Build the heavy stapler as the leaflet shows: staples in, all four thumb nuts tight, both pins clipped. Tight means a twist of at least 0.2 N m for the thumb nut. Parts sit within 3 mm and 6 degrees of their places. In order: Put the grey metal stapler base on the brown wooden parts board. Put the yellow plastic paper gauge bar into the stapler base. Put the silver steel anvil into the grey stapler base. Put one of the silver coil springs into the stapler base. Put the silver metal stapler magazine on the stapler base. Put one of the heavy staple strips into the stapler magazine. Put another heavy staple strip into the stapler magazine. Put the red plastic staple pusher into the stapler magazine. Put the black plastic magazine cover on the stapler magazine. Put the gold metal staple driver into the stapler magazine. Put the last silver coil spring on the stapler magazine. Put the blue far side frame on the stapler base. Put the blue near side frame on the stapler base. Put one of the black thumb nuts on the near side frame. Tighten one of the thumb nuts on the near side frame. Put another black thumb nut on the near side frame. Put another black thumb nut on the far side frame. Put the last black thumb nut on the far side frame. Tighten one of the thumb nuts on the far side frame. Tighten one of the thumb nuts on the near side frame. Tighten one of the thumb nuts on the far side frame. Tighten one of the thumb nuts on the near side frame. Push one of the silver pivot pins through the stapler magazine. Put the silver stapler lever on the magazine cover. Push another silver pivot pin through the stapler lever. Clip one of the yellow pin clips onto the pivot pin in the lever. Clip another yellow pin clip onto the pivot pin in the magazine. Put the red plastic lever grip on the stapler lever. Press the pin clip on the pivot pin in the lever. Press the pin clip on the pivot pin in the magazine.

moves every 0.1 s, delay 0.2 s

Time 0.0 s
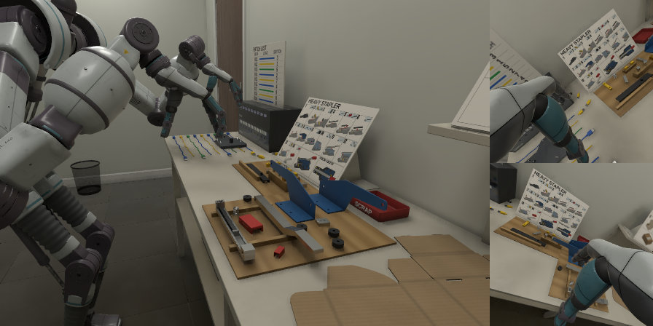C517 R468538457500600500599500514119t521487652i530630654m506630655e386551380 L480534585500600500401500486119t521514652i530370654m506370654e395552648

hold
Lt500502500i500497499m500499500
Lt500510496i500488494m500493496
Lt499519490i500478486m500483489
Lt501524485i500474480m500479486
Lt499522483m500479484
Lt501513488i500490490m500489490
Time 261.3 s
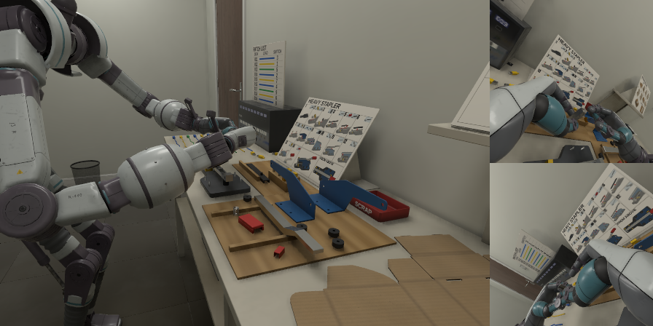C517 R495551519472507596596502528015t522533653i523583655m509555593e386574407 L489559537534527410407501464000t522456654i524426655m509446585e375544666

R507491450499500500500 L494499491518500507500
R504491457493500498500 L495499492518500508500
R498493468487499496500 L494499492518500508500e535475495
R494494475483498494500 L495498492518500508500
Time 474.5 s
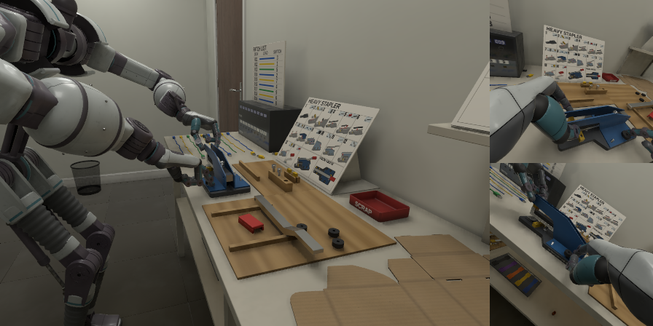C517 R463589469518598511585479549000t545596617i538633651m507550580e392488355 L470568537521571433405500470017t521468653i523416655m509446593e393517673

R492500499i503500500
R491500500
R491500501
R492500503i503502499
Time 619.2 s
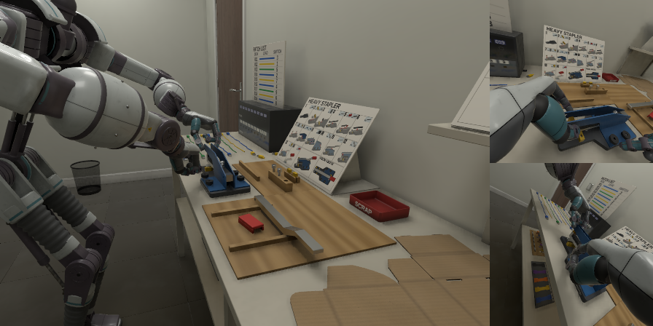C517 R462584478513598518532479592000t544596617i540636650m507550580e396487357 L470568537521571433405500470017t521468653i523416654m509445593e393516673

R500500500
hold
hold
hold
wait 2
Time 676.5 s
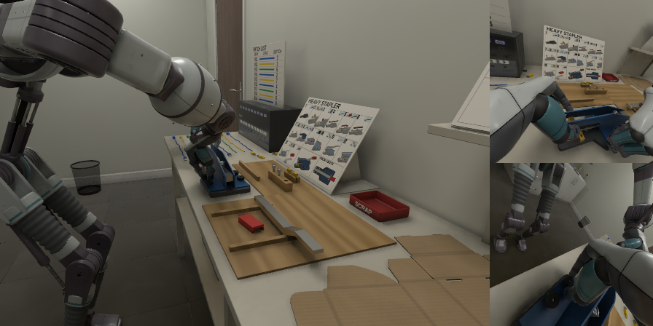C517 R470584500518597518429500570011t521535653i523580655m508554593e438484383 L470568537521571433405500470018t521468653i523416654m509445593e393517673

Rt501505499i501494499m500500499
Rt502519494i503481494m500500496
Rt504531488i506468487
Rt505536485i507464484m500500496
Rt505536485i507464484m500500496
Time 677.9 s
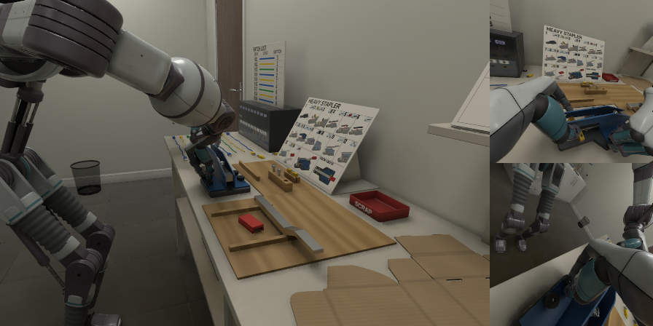C517 R470584500518597519429500570007t521538653i524577655m508555581e438485383 L470568537521571433405500470018t521468653i523416654m509445593e393517673

R500500499500501500500
R500500500500503500500
R500500500500507500500t503518495i503481494e497496498
R500500500500510500500t503519494i503480494
R500500500501512500500t503520494
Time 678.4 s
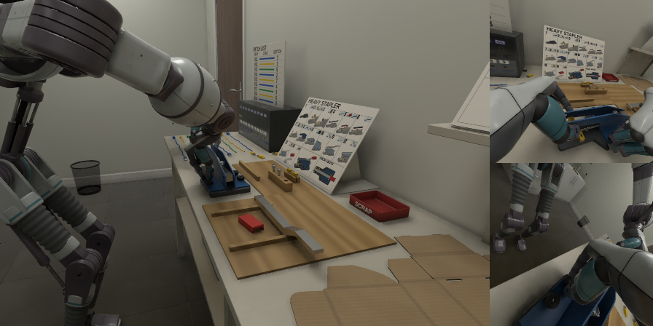C517 R470584500519597518430500571007t521539653i524577655m508556579e438485382 L470568537521571433405500470018t521468653i523416654m509445593e393517673

R500501500501512500500t504524492i504475491
R500500501500513500500t506528490i504472489
R500500501500513500500t508531488i505469487e496492496
R501500501500513500500t509535486i506466485
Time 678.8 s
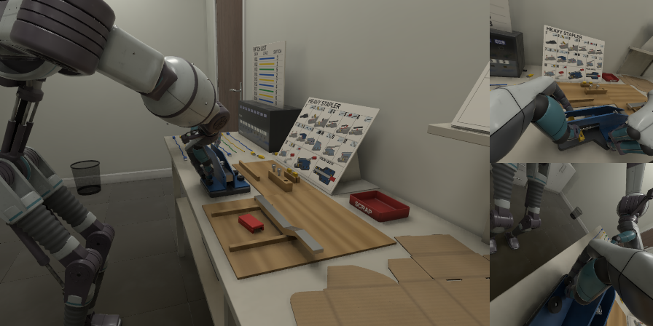C517 R470584500521597516441499581007t518539653i524577655m508556579e435483380 L470568537521571433405500470018t521468653i523416654m509445593e393516673

R501499501500514499500t511537485i507466484
R501500501500514499500
R500499501500514499500i506466485
R500499500500513500500
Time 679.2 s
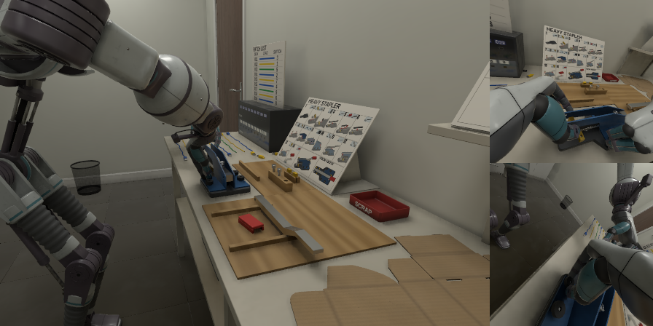C517 R470584500523597511457500590007t516538653i524575654m508556579e434481379 L470568537521571433405500470018t521468653i523416654m509445593e393516673

R498499500500513500500
R498499500500513500500e498494498
R498499500500513500500t513536485
R498499500500513500500
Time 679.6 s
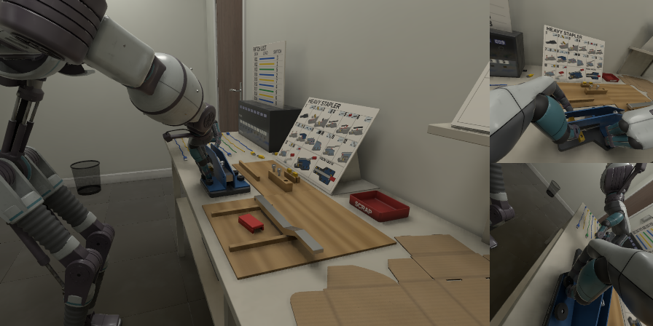C517 R470584501525597507474499597005t516539652i525574654m508556579e433479378 L470569537521571433405500470018t521468653i523416654m509445593e393516673

R498500499499513500500
R497499499499513499500t515537485i505470486
R497499499499513499500
R498499499500511499500t518536485
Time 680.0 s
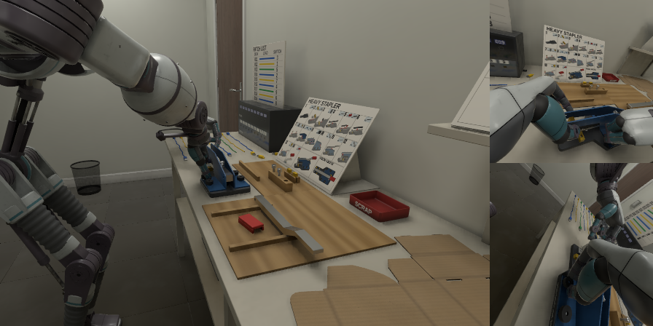C517 R471584501525597503492499600004t514540652i525573654m508556579e432479377 L470569537521571433405500470018t521468653i523416654m509445593e393516673

R498499499500508500500
hold
hold
Rt519537485i505470487
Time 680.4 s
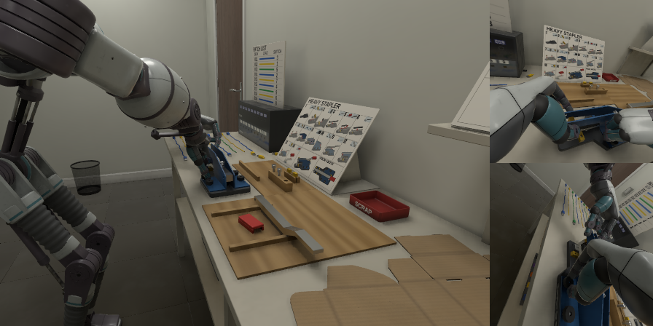C517 R471584501526597499506499600004t514540652i525573654m508556579e429484375 L470569537521571433405500470018t521468653i523416654m509445593e393516673

hold
Rt520537485
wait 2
Rt517533488i504472488
Rt509516496i501487496
Rt500500499i501500500
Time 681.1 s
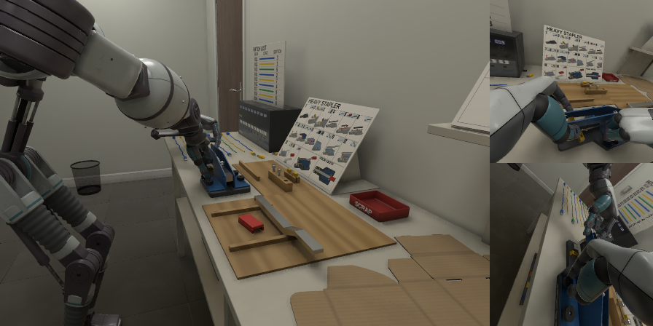C517 R471584501526597499507499600004t515540652i526573654m508556579e429484375 L470569537521571433405500470018t521468653i523416654m509445593e393516673

Rt500499500i501501500
hold
Rt502500500i501500500
Rt502499500i501501500
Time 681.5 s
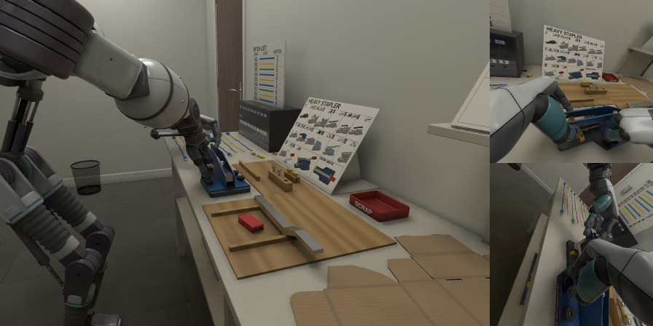C517 R470584501526597499507499600007t513538652i525575655m508556579e429484375 L470568537521571433405500470018t521468653i523416654m509445593e393516673

Rt503494500i500505500m500499502
Rt507491501i498510500m500499507
Rt508492501i497509500m500498509
Rt506497501i498505500m500499509
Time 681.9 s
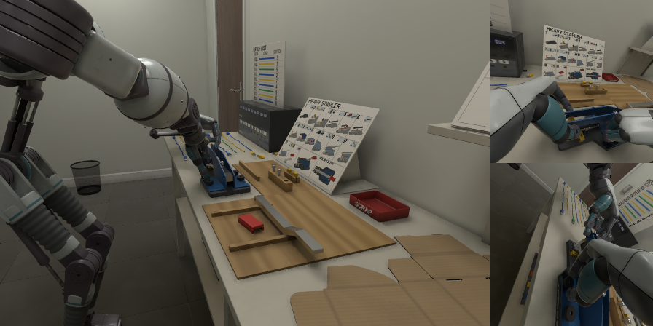C517 R470584500526597499507499600012t515534652i525579655m508555580e429484375 L470568537521571433405500470018t521468653i523416654m509445593e393516673

Rt502501500i499500500m500500507
Rm500501504
Rm500500503
Rt500502500m500500502
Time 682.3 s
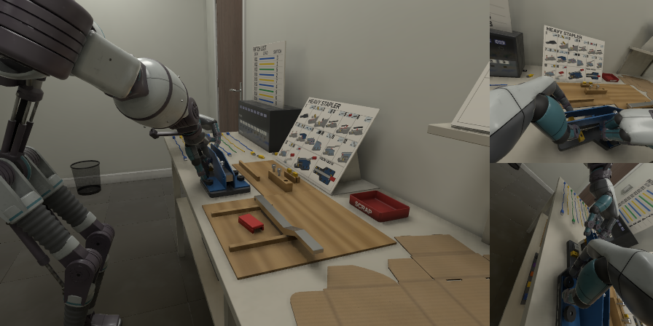C517 R470584500526597498507500600020t521529653i523586655m508554590e429485375 L470568537521571433405500470018t521468653i523416654m509445593e393516673

hold
hold
Rt500502500
hold
hold
Rt501501500
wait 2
R500501500500498500500
R499501500500494500500
R499501499500489500500t501500500
R500501499500485500500
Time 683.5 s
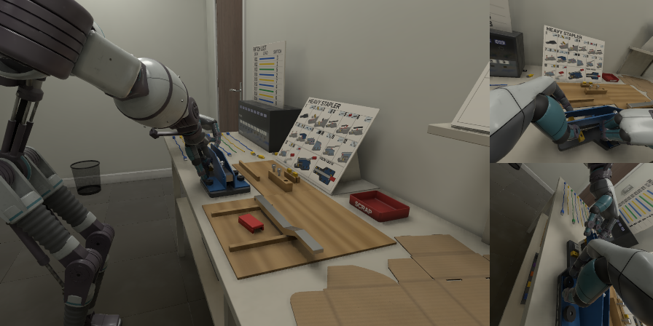C517 R470583500526597498506500600018t521531653i523585655m509554593e429484375 L470568537521571433405500470018t521468653i523416654m509445593e393516673

R501501499500484500500
R501501499500483500500e506492505
R501501499500482501500
R501500499500482501500
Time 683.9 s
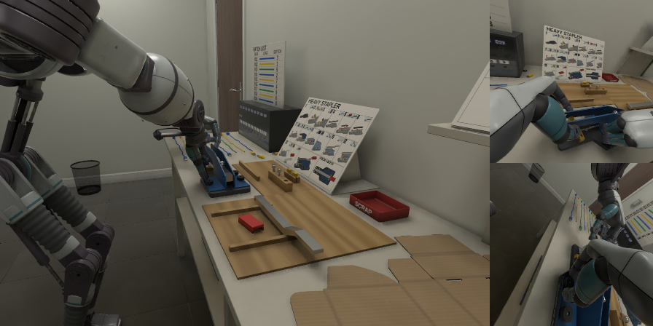C517 R469583500526596503488500599017t522532653i523585655m509554593e432478377 L470568537521571433405500470018t521468653i523416654m509445593e393516673

R501500499500482500500t499499500
R500500499500482500500
R501500499500483501500
R500500499500484501500
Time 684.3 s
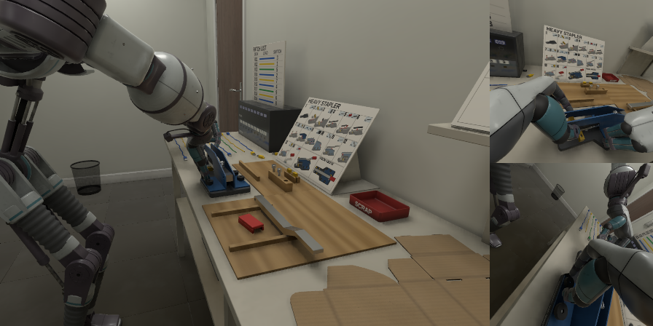C517 R469583500525596509464500593017t522532653i523585655m509554593e433479379 L470568537521571433405500470018t521468653i523416654m509445593e393516673

R500500499500488500500
R500500500500492500500e505501504
hold
hold
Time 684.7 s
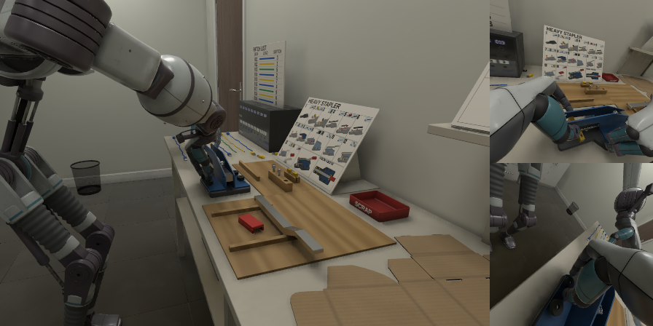C517 R469583500522597515444500583018t521531653i523585655m509554593e435482380 L470568537521571433405500470018t521468653i523416654m509445593e393516673

hold
hold
hold
hold
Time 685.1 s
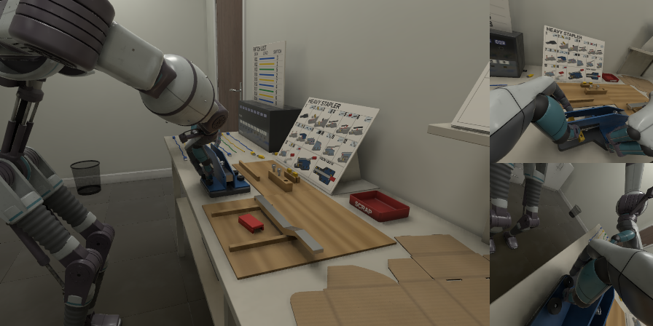C517 R469583500521597515442500581018t521531653i523585655m509554593e436482381 L470568537521571433405500470018t521468653i523416654m509445593e393516673

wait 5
Rt500502500i500498500
Rt500505500i500495500
hold
Rt500504500i500495500
Rt500504500i501495500
Rt500499500i501495500
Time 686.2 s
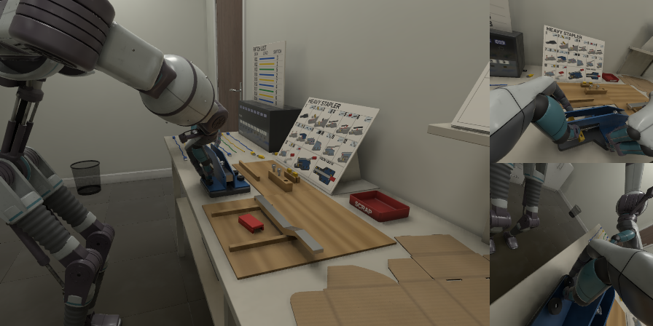C517 R469583500521597515442500581012t521535653i523581655m509554593e436482381 L470568537521571433405500470018t521468653i523416654m509445593e393516673

Ri501495500
Rt500507498i500494498
Rt502522494i503481493m500500497
Rt503534488i505469486m500499496
Rt504536486i506466485
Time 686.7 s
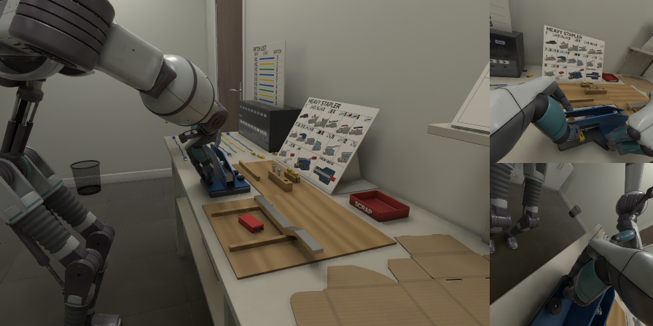C517 R469583500521597515442500581010t521535653i524577655m509554593e436482381 L470568537521571433405500470018t521468653i523416654m509445593e393516673

Ri505466484m500500496
Rt504535486m500500496
Rm500500496
Rt506535486i506467485m500500496
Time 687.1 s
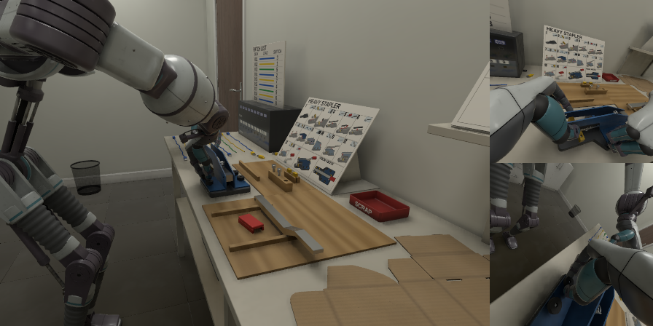C517 R470583500521597515442500581006t521538653i526575654m509553589e436482381 L470568537521571433405500470018t521468653i523416654m509445593e393516673

hold
Rm500500496
hold
Rm500501497
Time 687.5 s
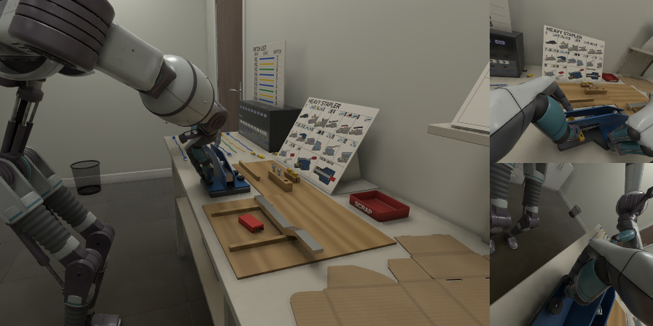C517 R469583500521597515442500581006t520538653i524575654m509554584e436482380 L470568537521571433405500470018t521468653i523416654m509445593e393516673

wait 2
Rm500502498
hold
R500500500500502500500
R500500500500505500500
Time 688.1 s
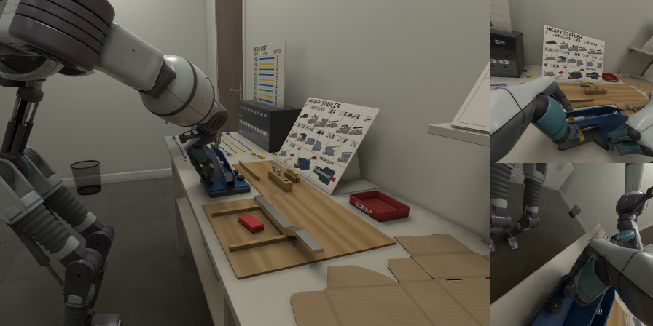C517 R469583500521597515442500581007t520538653i525575654m509556579e436482380 L470568537521571433405500470018t521468653i523416654m509445593e393516673

R499500500500507500500
R499500501500508500500
Rt508535486
R500499500
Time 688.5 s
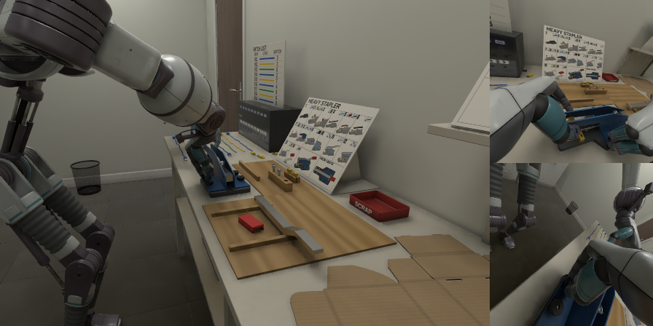C517 R469583500522597514448500585007t519538653i525575654m509556578e435482380 L470568537521571433405500470018t521468653i523416654m509445593e393516673

hold
hold
hold
Rt509536486
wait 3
